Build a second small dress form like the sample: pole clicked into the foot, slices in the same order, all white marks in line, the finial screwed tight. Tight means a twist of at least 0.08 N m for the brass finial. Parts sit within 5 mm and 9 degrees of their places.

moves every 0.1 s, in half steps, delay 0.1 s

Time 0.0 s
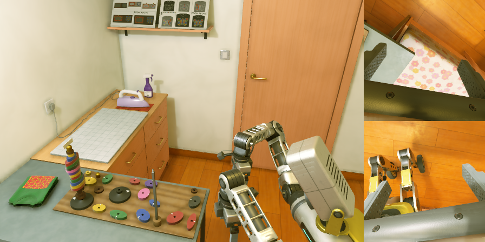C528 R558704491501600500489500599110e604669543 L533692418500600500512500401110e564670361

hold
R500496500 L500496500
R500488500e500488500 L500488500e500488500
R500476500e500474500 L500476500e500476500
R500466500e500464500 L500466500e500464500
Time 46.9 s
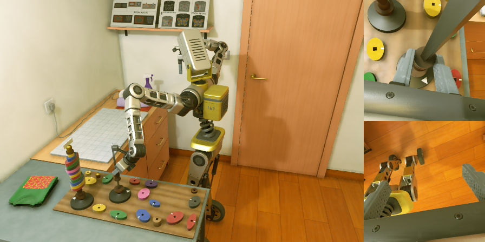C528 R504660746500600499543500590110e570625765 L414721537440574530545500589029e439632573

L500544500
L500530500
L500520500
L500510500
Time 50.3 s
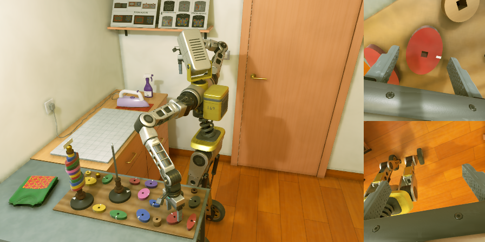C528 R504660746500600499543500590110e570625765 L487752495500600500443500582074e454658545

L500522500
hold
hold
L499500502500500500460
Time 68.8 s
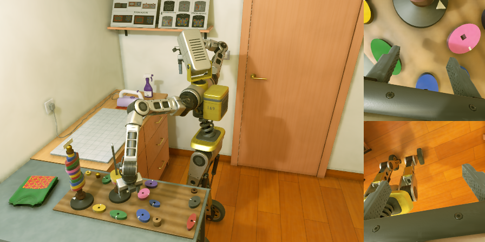C528 R504660746500600499543500590110e570625765 L434739514486595527588500547072e446643557

L569534442462478477500
L549530455472482481500
L529526471482486488500
L513516484
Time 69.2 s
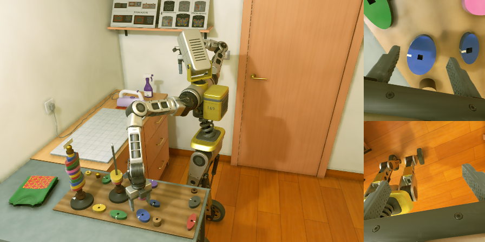C528 R504660746500600499543500590110e570625765 L447746503498600502580500559072e443646558

hold
hold
hold
hold
L503520492
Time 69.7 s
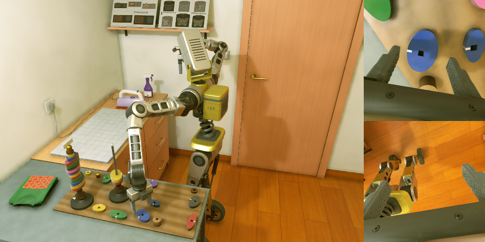C528 R504660746500600499543500590110e570625765 L448748502499600500579500561072e443648558

L507540486
L508546488499500497500
L502538497
L500522500
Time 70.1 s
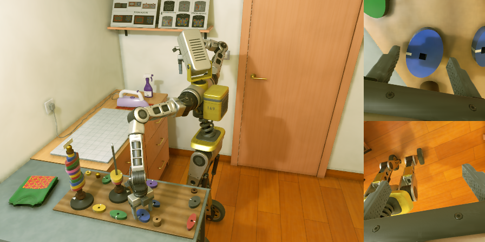C528 R504660746500600499543500590110e570625765 L449756500501600500579500561072e446652554

hold
hold
L498498499499500502460
L497500501499500502460
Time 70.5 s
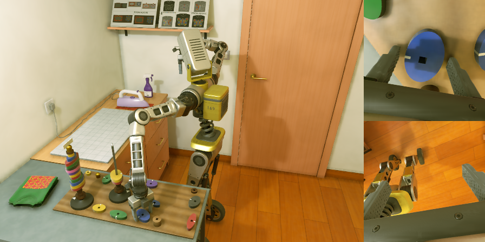C528 R504660746500600499543500590110e570625765 L449757500500600500579500561072e446654553

L500500500500500500460
L500500500500500500490
L500500500500500500490
L500500500500500500490
hold
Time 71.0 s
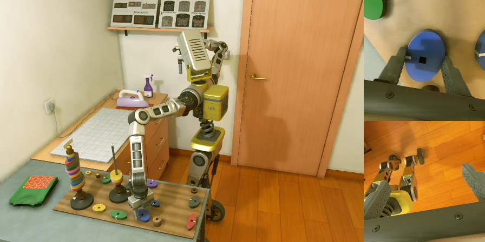C528 R504660746500600499543500590110e570625765 L449757500500600500579500561053e446654553

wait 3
L501474503500488500500
L499444509500472500500
L496422521500450500500e465464549
L496412531500430500500
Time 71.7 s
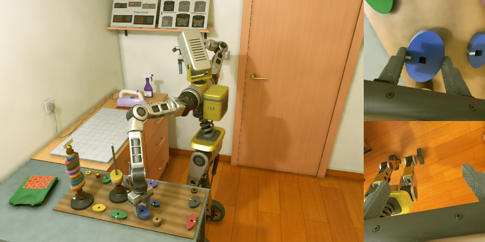C528 R504660746500600499543500590110e570625765 L449749501500600499569500572053e444650556

L494412539500420500500
L491418547502418501500
L489424550503418499500
L486426551503416499500
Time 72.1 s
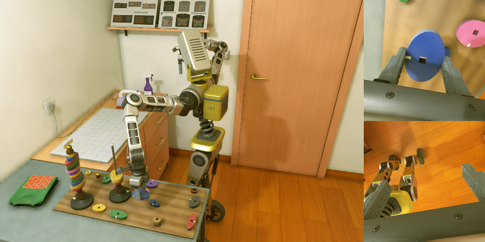C528 R504660746500600500543500590110e570625765 L447730510500600499517501599053e437641570

L485426552500416500500
L484424554500418500500
L481420554501418498500
L478418555501416498500
